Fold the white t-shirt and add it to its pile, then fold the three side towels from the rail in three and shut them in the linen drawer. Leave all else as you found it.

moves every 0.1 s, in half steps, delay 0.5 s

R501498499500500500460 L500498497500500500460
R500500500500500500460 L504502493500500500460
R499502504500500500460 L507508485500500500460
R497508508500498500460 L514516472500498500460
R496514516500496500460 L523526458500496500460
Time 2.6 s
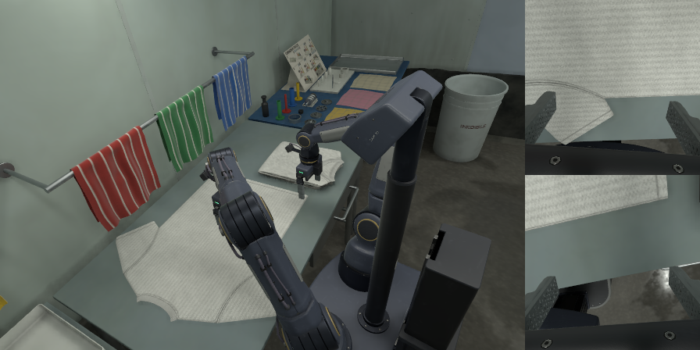C538 R519701481500600500559500581110e581611445 L453686435500600500559500581110e475613361

R496520521500496500465 L532534444500496500470
R494522525501496501500 L535540435500496500500
R493524530501494501500 L537544430500494500500
R491526531500494500500 L539546428500494500500
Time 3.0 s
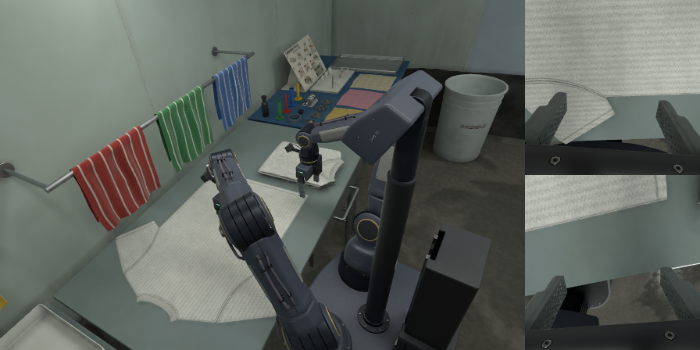C538 R518701482500600500559500581086e580611446 L453687433500600500559500581082e475613360

R493526532500494500500 L539548428500494500500
R493526532 L539548428500494500500
R494526531503496500500 L539546428
R493526530501494499500 L537544430500496500500
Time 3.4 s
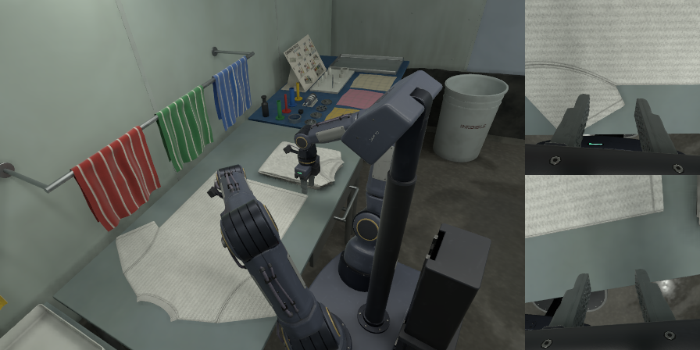C538 R517705487500600500556500583044e576611449 L460695422500600500556500583045e478610352

R493524530500494500500 L537544432501494499500
R491526531501494501500 L536546431500494500500
R493528524501496501500 L532546441500496500500
R493534521500496500500 L527548451500496500500
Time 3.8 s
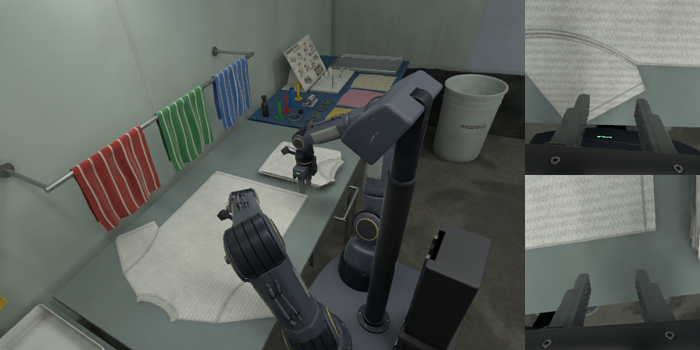C538 R515711494500600499553500585044e570612454 L468705407500600500553500585045e480609341

R497540514 L517550466
R499546507 L510554479
R501548501 L504552487
R500544500 L503546494
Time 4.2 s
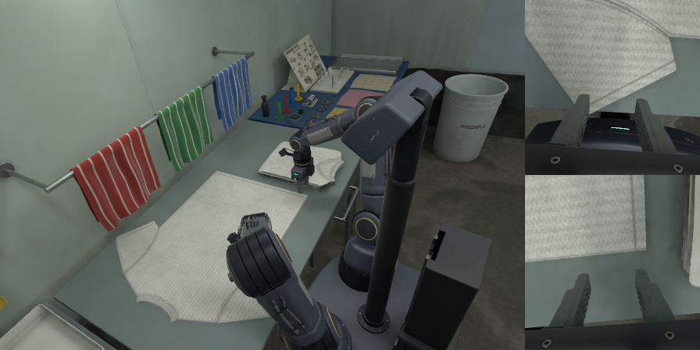C538 R513717500500600500550500587044e565614459 L475715394500600500550500587045e483609332

R501534499 L503536497
R500522497 L501526499
R500512497 L501514499
hold
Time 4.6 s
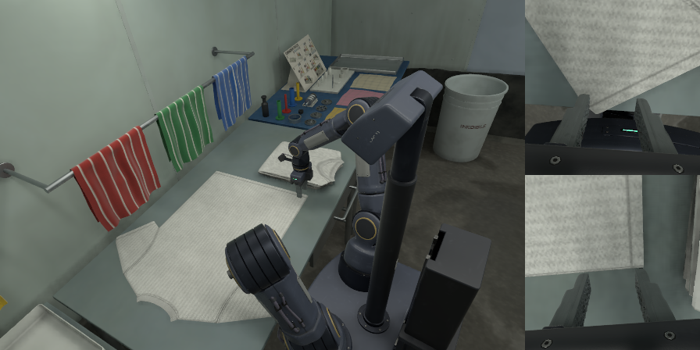C538 R513725503500600499548500587044e560617465 L478724388500600500548500587045e482609334

hold
hold
hold
hold
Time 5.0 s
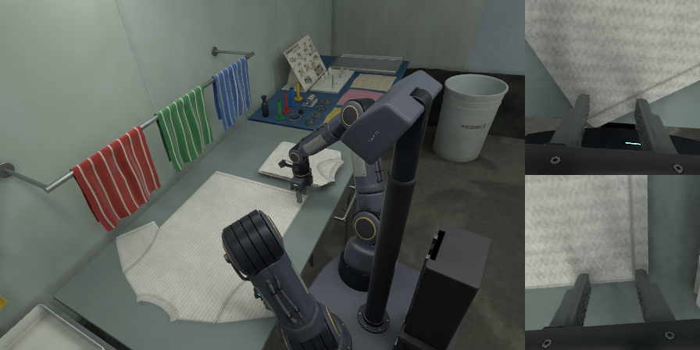C538 R512733503500600500548500588044e556619468 L478733387500600500548500587045e480609343

R501496499
hold
hold
R500498497
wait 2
R501500499 L500500497
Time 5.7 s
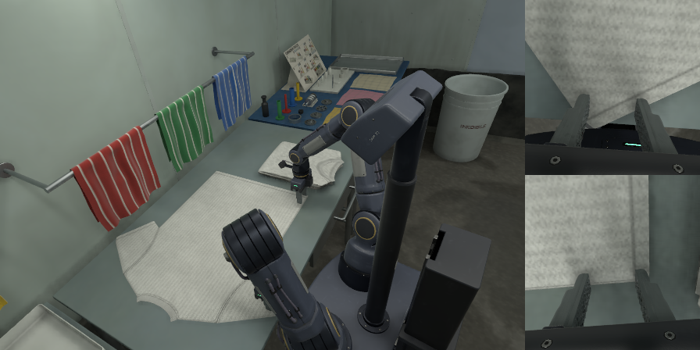C538 R512733503500600500548500587044e556619468 L479733387500600500548500587045e479609344

R501502499 L500502497
R501504499 L501504499
R501504499 L501504499
R501504499 L501504499
R500504497 L500504497
R500504497 L500504497
R501504499 L501504499
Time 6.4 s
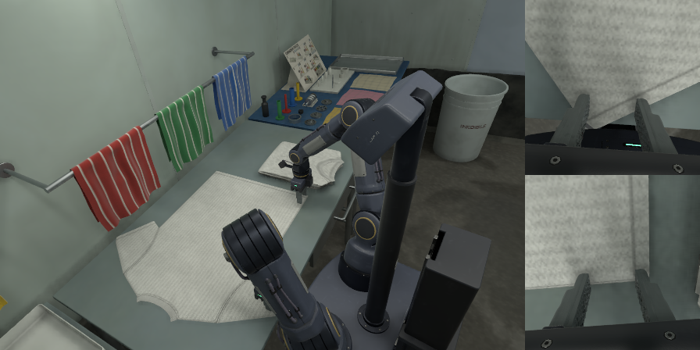C538 R512733503500600500548500587044e556619468 L478733387500600500548500587045e479609344

R501504499 L501504499
R501506499 L501504499
hold
hold
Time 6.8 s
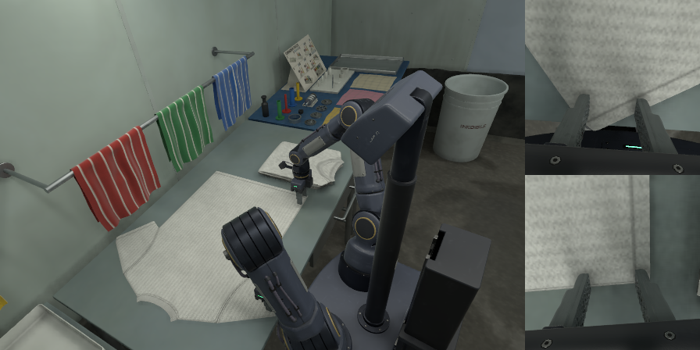C538 R512734503500600500548500587044e556620469 L479734387500600500548500587045e479609346

hold
hold
R500502497 L500502500
R500504497 L500504500
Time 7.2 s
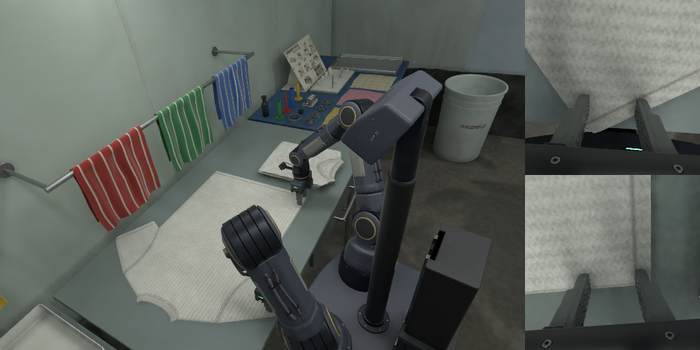C538 R512735503500600500548500587044e555620469 L479735387500600500548500587045e479610347

R501504499 L500504497
R501504499 L500504497
hold
hold
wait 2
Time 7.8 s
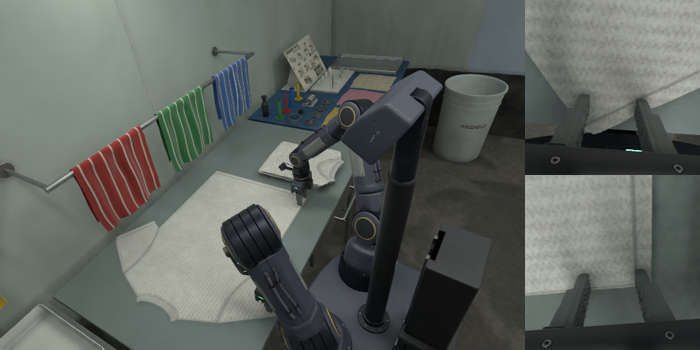C538 R512736503500600500548500587044e555620470 L478736387500600500548500587045e479610348

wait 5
R501504499500500500497 L501502499500500500497
hold
hold
L500504497
R501502499 L500504497500500500497
R501502499500500500497
R500504497 L501502499500500500497
R501504496500500500497
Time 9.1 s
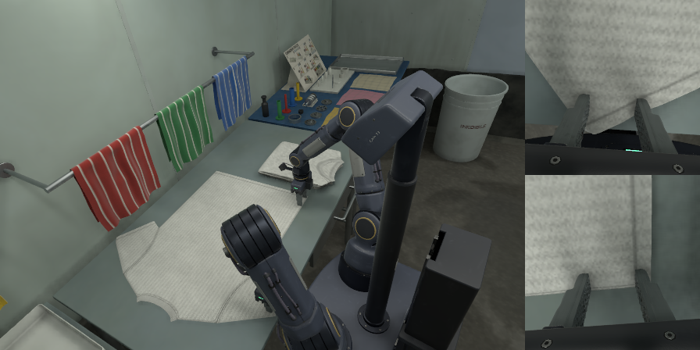C538 R512736503500600500549500587044e555621470 L478736387500600500548500587045e478610348

L501504499500500500497
R503504497499498499497
L501504499500500500497
R503504497500500500497
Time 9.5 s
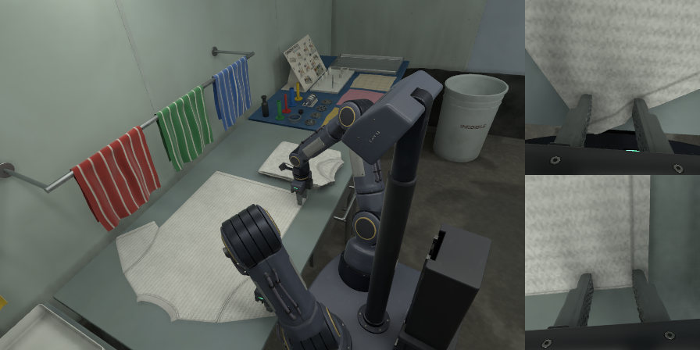C538 R512736503500600500549500587039e555621470 L478736387500600500548500587040e478610348

L501502499500500500497
R503504497499500499497
R504504499499500499500 L500504497500500500497
R504504499499500499497
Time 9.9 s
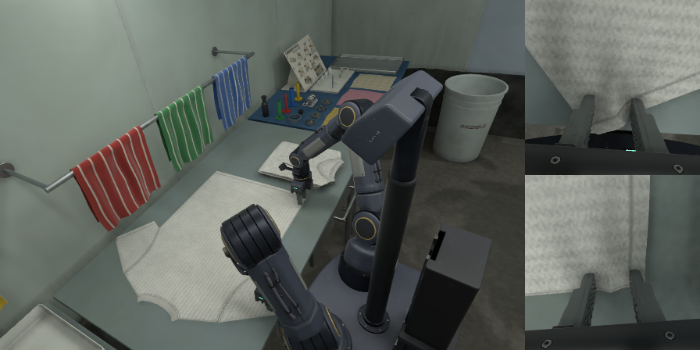C538 R512736503500600500548500588033e555620470 L478736387500600500548500587035e478610348

L500504497500500500497
R503504497500500500497
L501502499499500501497
R503504497500500500497
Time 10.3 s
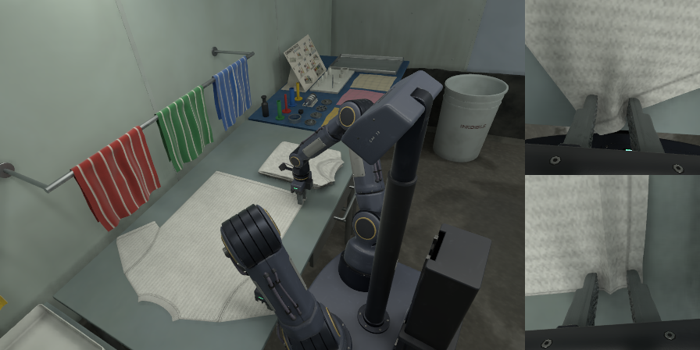C538 R512736503500600500548500588028e555620470 L478736387500600500548499587029e478610348

L501504499500500500497
R503504497499500499497
L501504496500500500497
R503504497499500499497
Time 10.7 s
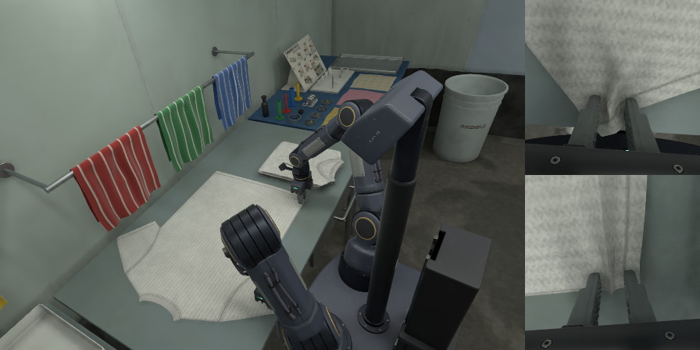C538 R512736503500600500548500588023e555620470 L478736387500600501548499587024e478610348

L501502496500500500497
R503504497500500500497
L501504499500500500497
R503504497500500500497
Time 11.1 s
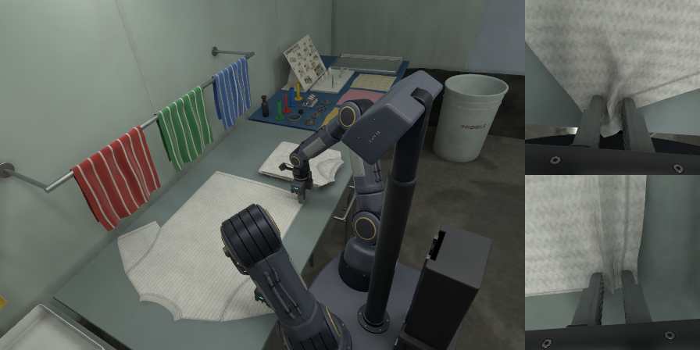C538 R512736503500600501548500588018e555620470 L478736388500600500549500587019e478610348

L501504499500500500497
R503504497499500499497
L501502496500500500497
hold
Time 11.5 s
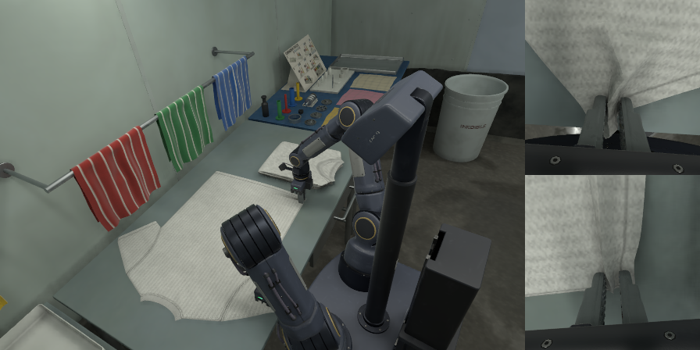C538 R512736503500600500548500588013e555620470 L478736387500600501549499587013e478610348

L501504496
hold
hold
L500504497497500500507
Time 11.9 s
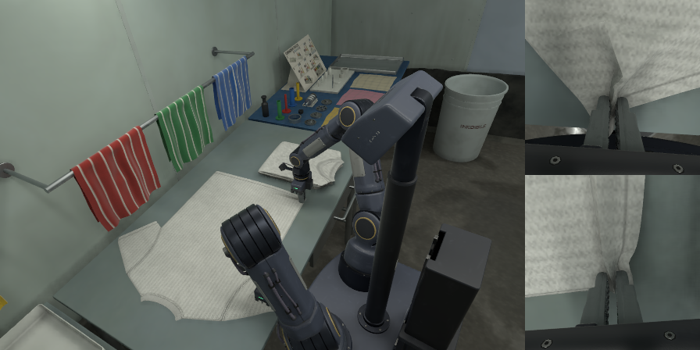C538 R512736503500600500548500588007e555620470 L478736388500600501549499587006e478610348

hold
hold
hold
hold
hold
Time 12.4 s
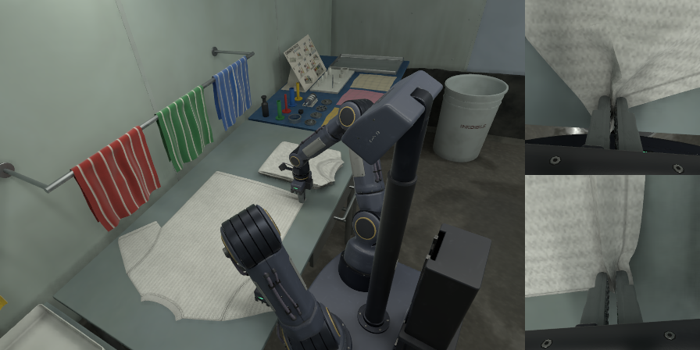C538 R512736503500600500548500588007e555620470 L478736387500600501549499587004e478610348

hold
hold
hold
L501502496
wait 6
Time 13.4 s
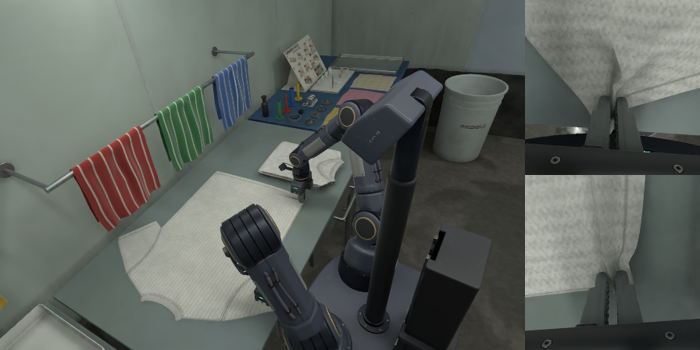C538 R512736503500600500548500588007e555620470 L478736387500600500549500587005e478610348

hold
L501502499500500500490
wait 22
R501500499 L503500497
R501498499 L501494499
R500492500 L500488497
R499486499 L500482497
R497480500500500500495 L500476497
R499478501 L499472499
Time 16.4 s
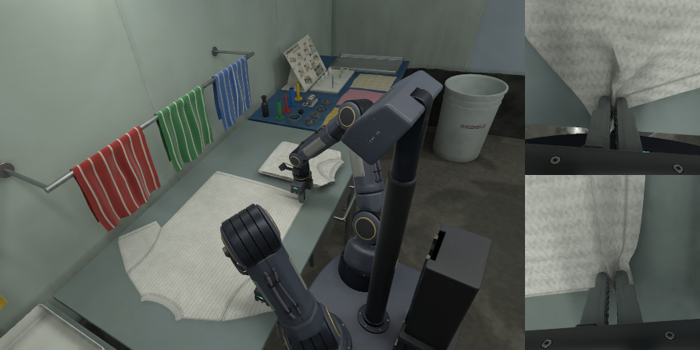C538 R512736503500600500548500588007e555620470 L478736387500600500549500587004e478610348

R499478501 L497472500500498500500
R500482500 L500476500
R501488499 L501482501
R500492497 L500490500
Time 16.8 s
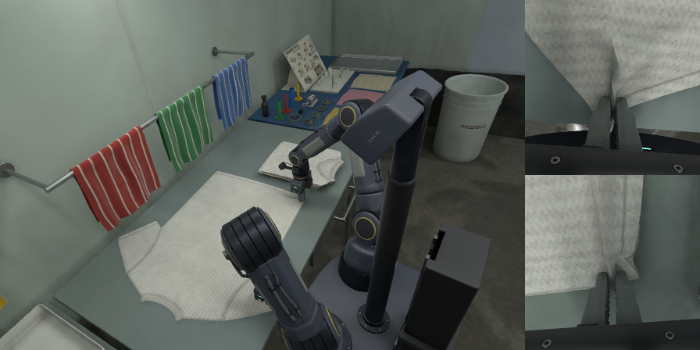C538 R512735503500600500548500588006e555620469 L478734387500600500548500587004e479609345

hold
hold
L501500499
hold
